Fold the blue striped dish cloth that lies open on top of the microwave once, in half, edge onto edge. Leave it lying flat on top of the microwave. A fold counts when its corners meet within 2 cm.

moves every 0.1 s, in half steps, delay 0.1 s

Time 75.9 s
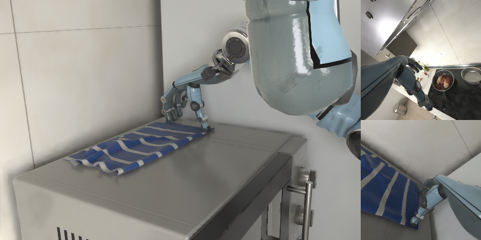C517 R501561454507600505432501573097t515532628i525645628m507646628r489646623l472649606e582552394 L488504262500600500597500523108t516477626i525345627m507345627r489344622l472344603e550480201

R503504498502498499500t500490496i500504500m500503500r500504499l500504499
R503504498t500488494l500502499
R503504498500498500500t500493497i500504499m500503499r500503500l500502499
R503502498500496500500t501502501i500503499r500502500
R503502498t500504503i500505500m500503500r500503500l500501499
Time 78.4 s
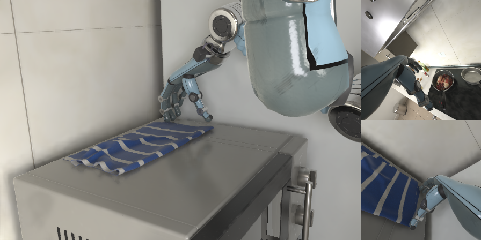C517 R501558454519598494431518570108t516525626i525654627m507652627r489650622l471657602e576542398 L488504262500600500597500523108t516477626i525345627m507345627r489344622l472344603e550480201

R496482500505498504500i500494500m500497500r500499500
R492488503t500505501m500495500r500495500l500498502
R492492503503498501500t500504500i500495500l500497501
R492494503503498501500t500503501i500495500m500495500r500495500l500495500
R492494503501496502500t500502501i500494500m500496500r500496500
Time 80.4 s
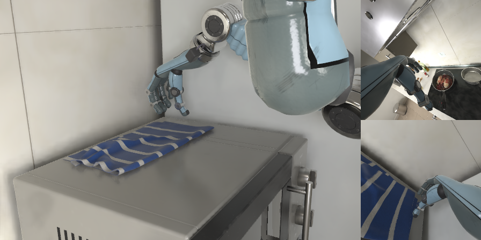C517 R491555458512599505424506564054t517554628i525624627m506625627r489625622l473628606e572540398 L488504262500600500597500523108t516477626i525345627m507345627r489344622l472344603e550480201

R492504503503498501500t500504499i500495500m500495500r500495500l500495500
R491502501503496501500t500504499i500495500m500495500r500495500l500495500
R491504501t500504499i500495500m500495500r500495500l500495500
R492504503501498502500t499505499i500495500m500495500r500495500l500495500
R492504503504498502500t499505499i500495500m500495500r500495500l500495500
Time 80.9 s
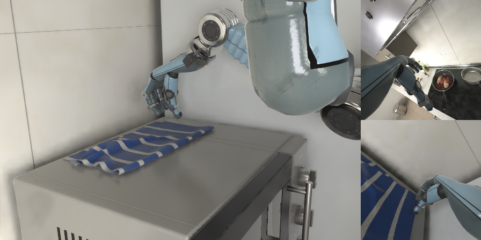C517 R489557459512599507422505563039t517562627i525616627m506618627r489617622l473620606e571540398 L488504262500600500597500523108t516477626i525345627m507345627r489344622l472344603e550480201

R491504501504498502500t500505499i500495500m500495500r500495500l500495500
R491504501503498501500t500505501i500495500m500495500r500495500l500495500
R490504504501496502500t500505501i500495500m500495500r500495500l500495500
R490504504501496502500t500504500i500495500m500495500r500495500l500495500
R491504501503498501500t500504499i500495500m500495500r500495500l500495500
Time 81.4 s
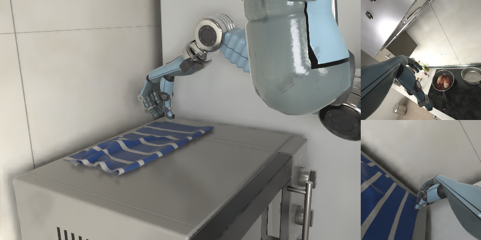C517 R486558460510599509421502561022t516570627i525608627m506610627r489609622l473612606e570540397 L488504262500600500597500523108t516477626i525345627m507345627r489344622l472344603e550480201

R493502500504498502500i500499500m500499500
R497502499t500505500i500497499m500499499
R499500498t500498501i500499500m500498500
Rt500502501i500497500m500498500
R500500500t499495501i500500501m500498500
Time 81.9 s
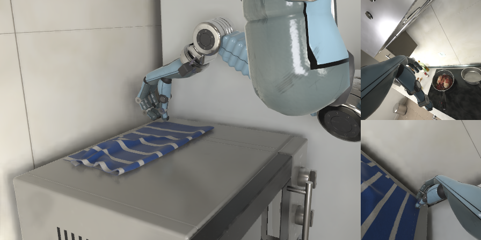C517 R484559461509599511420500560014t517575627i525604627m506606627r489605622l473608606e570540397 L488504262500600500597500523108t516477626i525345627m507345627r489344622l472344603e550480201

Rt500499499m500499500
Rt500498499i500501500
R500500500498500497500t500500499
R495504503495500492500t500500499
R493508504493500488500
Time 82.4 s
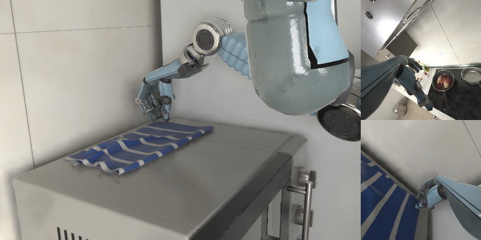C517 R484559461511599510420503560015t516573627i525604627m506604627r489605622l473608606e568538397 L488504262500600500597500523108t516477626i525345627m507345627r489344622l472344603e550480201

R497510502492500491500
R500506500495500496500
R502502499499500498500
R503500498
R507500496
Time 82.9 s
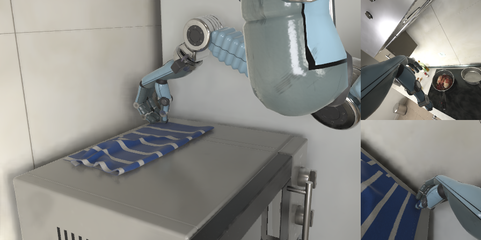C517 R484561461516599505420510560014t516574626i525604627m506604627r489605622l473608606e565535397 L488504262500600500597500523108t516477626i525345627m507345627r489344622l472344603e550480201

R508500495
R511500495
R512500497
R512500500
R510500505
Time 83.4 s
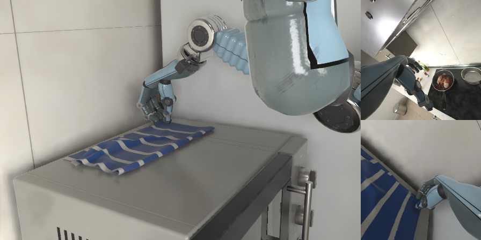C517 R486561460516599505420510560014t516574626i525604627m506604627r489605622l473608606e568537397 L488504262500600500597500523108t516477626i525345627m507345627r489344622l472344603e550480201

R510500508
R507500507
R505500504
hold
hold
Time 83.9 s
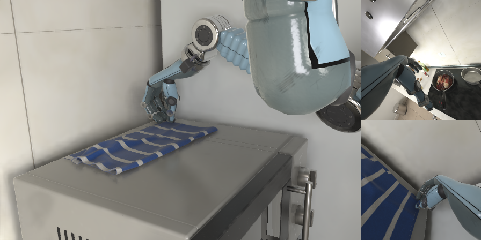C517 R488561462516599505420510560014t516574626i525604627m506604627r489605622l473608606e568537398 L488504262500600500597500523108t516477626i525345627m507345627r489344622l472344603e550480201

R503500498
R506500499i500501501
R511500498
R511500498
R510502501
R509502504
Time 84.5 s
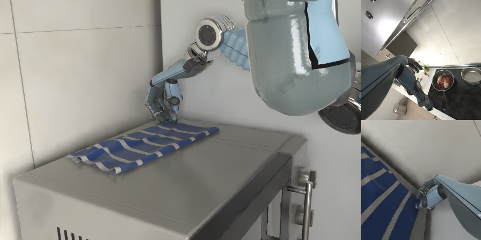C517 R489561462516599505420510560014t516574626i525605628m506604627r489605622l473608606e570538398 L488504262500600500597500523108t516477626i525345627m507345627r489344622l472344603e550480201

Ri501500500
hold
hold
R502494499
R502488499t500497501i500507500m500506500r500506500l500506500
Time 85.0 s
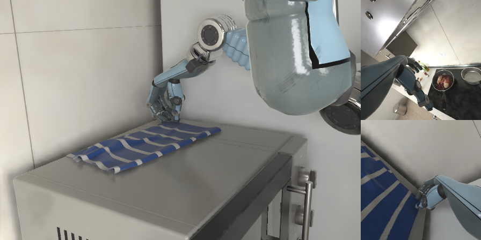C517 R491560462516599505420510560014t516574626i526604628m506604627r489605622l473608606e571538398 L488504262500600500597500523108t516477626i525345627m507345627r489344622l472344603e550480201

R500476496t500492502i499510500m500509501r500509500l500509500
R493466485t500491501i499508499m500508500
R479456459499500503500t500493501i499503500m500504500
R467452431498500504500t500498500
R457460416499502506500
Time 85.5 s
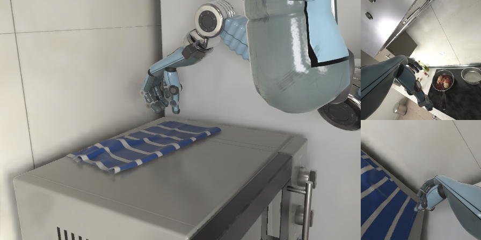C517 R487551454515599505420509560034t516563629i525613627m506613627r489614622l473616606e568536398 L488504262500600500597500523108t516477626i525345627m507345627r489344622l472344603e549480201

R453474409497502507500t500502498
R452486407495500508500
R452492407498500508500t500500499
R454498406498502508500
R454504406495500508500
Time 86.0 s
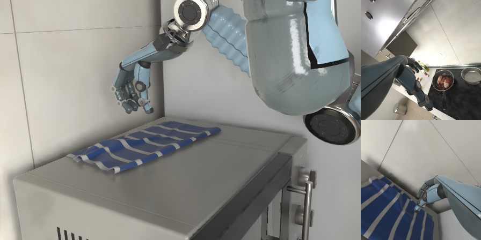C517 R473547428508600503421504561032t516564627i524613628m506613627r489614622l473616606e561542391 L488504262500600500597500523108t516477626i525345627m507345627r489344622l472344603e550480201

R452508407495500508500
R453510409497500507500
R461510423497500507500
R470512441497500507500
R479512459
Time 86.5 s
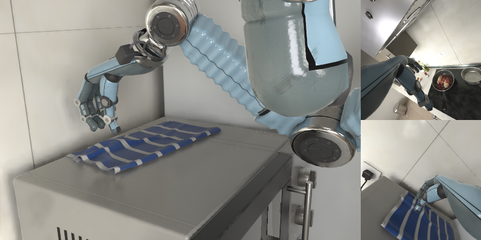C517 R462550407502600501421501561032t516565627i524613628m506613627r489614622l473616606e554546384 L488504262500600500597500523108t516477626i525345627m507345627r489344622l472344603e550480201

R487508471499500503500
R494504483
hold
hold
R501500502
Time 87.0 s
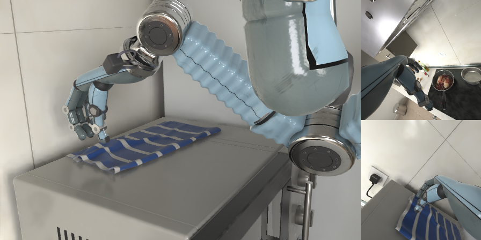C517 R459551402500600500421500561032t516565627i524613628m506613627r489614622l473616606e552548380 L488504262500600500597500523108t516477626i525345627m507345627r489344622l472344603e550480201

hold
R504504500504500507500
R509508499510502513500
R515516498516502518500
R517518497519502523500
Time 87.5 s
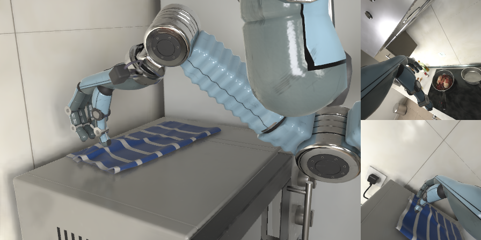C517 R460553402491599508422488562032t516565627i524613628m506613627r489614622l473616606e557553380 L488504262500600500597500523108t516477626i525345627m507345627r489344622l472344603e550480201

R516518495516502523500
R511514495513500518500
R506518499
R502522499501500502500e514506500
R500518500
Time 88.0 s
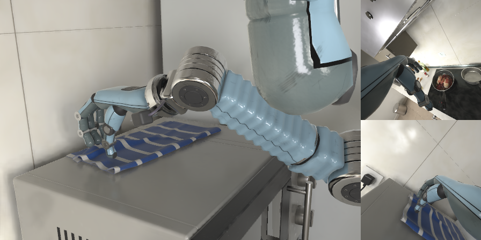C517 R462558402479596517425473560032t516565627i524613628m506613627r489614622l473616606e567561379 L488504262500600500597500523108t516477626i525345627m507345627r489344622l472344603e550480201

R500510500
R503504498
R507500496
R513500490
R517500485
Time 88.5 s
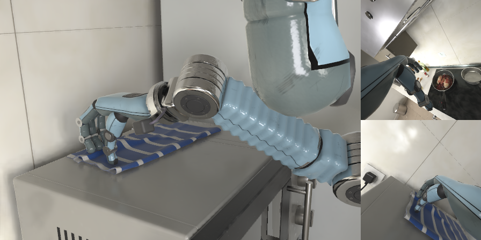C517 R463560401479596517425473560032t516565627i524613628m506613627r489614622l473616606e569562379 L488504262500600500597500523108t516477626i525345627m507345627r489344622l472344603e550480201

R518500484
R519498486
R511496491
R503492498
R498486501498500497500
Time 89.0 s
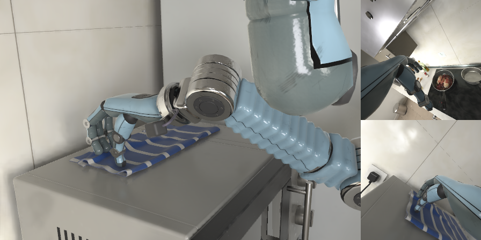C517 R467559398479596517425473560032t516565627i524613628m506613627r489614622l473616606e570563379 L488504262500600500597500523108t516477626i525345627m507345627r489344622l472344603e550480201

R494480501495498492500
R484476505490496487500
R473476510487496482500
R465480512486496481500
R461488513486496481500
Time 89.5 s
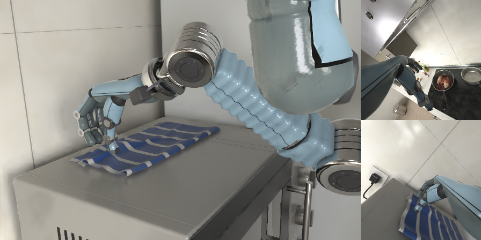C517 R462554400492599507421489560032t516565627i524613628m506613627r489614622l473616606e559554381 L488504262500600500597500523108t516477626i525345627m507345627r489344622l472344603e550480201

R469498510489496486500
R480502505492498491500
R490502504
R498500501500500500500
hold
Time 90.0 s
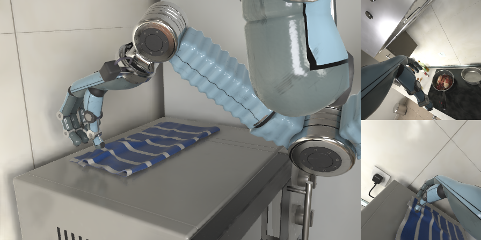C517 R457554401500600500419500559032t516565627i524613628m506613627r489614622l473616606e552548380 L488504262500600500597500523108t516477626i525345627m507345627r489344622l472344603e550480201

R502500499500500500500
R501502497
R500512496500498500500
R499522494500496500500
R500524496
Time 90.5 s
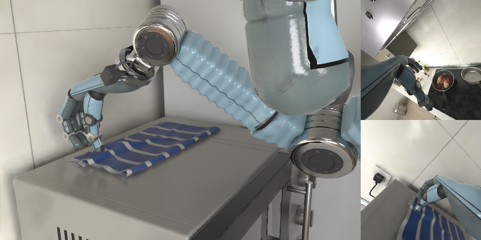C517 R457557401500600500418500558032t516565627i524613628m506613627r489614622l473616606e553549380 L488504262500600500597500523108t516477626i525345627m507345627r489344622l472344603e550480201

R502522499
R502516499
R502510499
hold
hold
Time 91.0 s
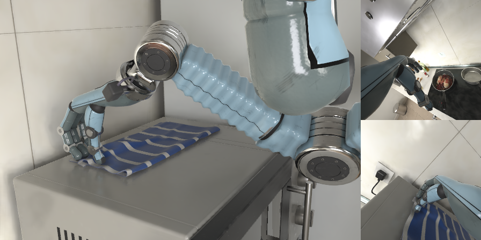C517 R457561400500600500418500558032t516565627i524613628m506613627r489614622l473616606e554551379 L488504262500600500597500523108t516477626i525345627m507345627r489344622l472344603e550480201

Rr500497500l500497500
Rt500505500i500497500m500498500
Rt500503500m500496500
Rt500507499i500496499m500498499r500496500l500496500
Rt500501501i500496500m500496500
Rt500502500m500496500
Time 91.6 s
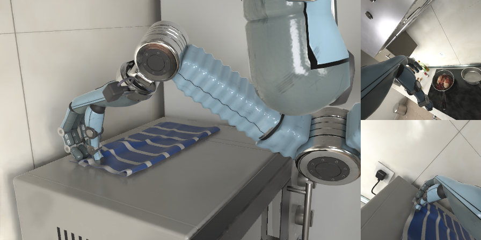C517 R457561400500600500418500558024t516570626i524610627m506610627r489610622l473612606e554551379 L488504262500600500597500523108t516477626i525345627m507345627r489344622l472344603e550480201

Rt500504501m500499500r500496500l500497500
Rt501510499i500495499m500498500r500496500l500496500
Rt501515495i499491498m500496499
Rt502517490i499488497m500493498r500498500
Rt501514494i499488498m500491499r500493500l500493500
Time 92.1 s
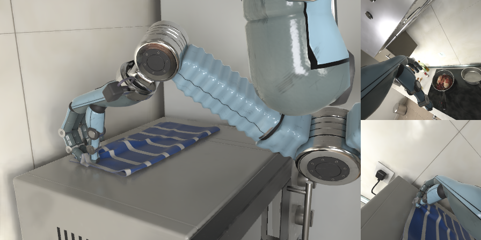C517 R457560400500600500418500558003t517583624i524601626m506605626r489605622l473607606e554551379 L488504262500600500597500523108t516477626i525345627m507345627r489344622l472344603e550480201

Rt501510496i499490498m500492499
Rt501510496i499489498
Rt501512494i498488496m500495498
Rt501512494i498487496m500494498r500499500
hold
R500498500
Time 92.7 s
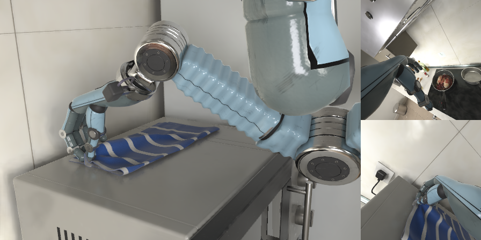C517 R457560400500600500418500558000t517587623i524600627m507600626r489598622l473600606e554551379 L488504262500600500597500523108t516477626i525345627m507345627r489344622l472344603e550480201

R502490499
R503478498
R510468496
R516466495
R517472494
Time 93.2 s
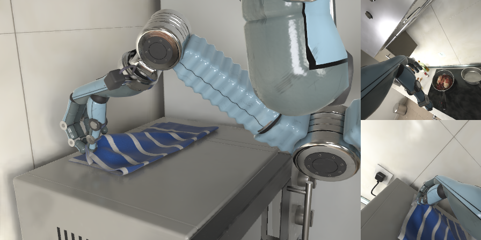C517 R458555400500600500418500558000t516587623i524600627m507600626r489597622l473600606e553549380 L488504262500600500597500523108t516477626i525345627m507345627r489344622l472344603e550480201

R516478495
R510488496
hold
R502500499
hold
R502500499501500502500
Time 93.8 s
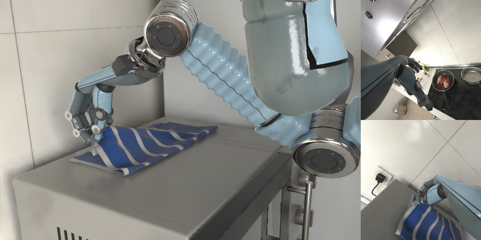C517 R461552399500600500418500558000t516587623i524600627m507600626r489597622l473600606e554549381 L488504262500600500597500523108t516477626i525345627m507345627r489344622l472344603e550480201

R501504497509500511500
R500508496515500521500
R501512494519500526500
R503514493521500530500
R502514492521498530500
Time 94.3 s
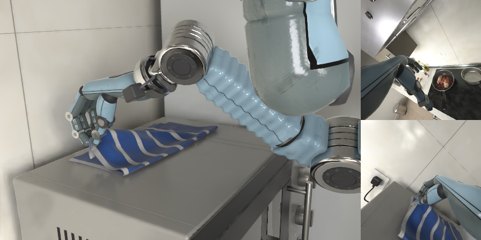C517 R460554399484598512420480557000t516587623i524600627m507600626r489597622l473600606e560555380 L488504262500600500597500523108t516477626i525345627m507345627r489344622l472344603e550480201

R504514491519498526500
R507516489512500519500
R510516486505500508500
R512512485499500498500
R514510484491500489500
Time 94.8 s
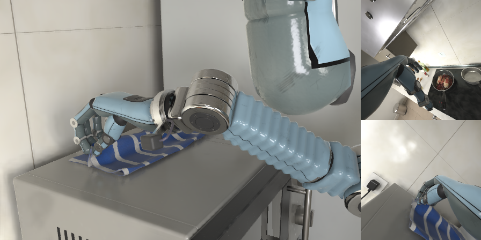C517 R461558396468592522424461553000t516587623i524600627m507600626r489597622l473600606e571565376 L488504262500600500597500523108t516477626i525345627m507345627r489344622l472344603e550480201

R514508484487500482500
R510504486486500478500
R506502491487500480500e474478511
R504502495489500483500
R503500498
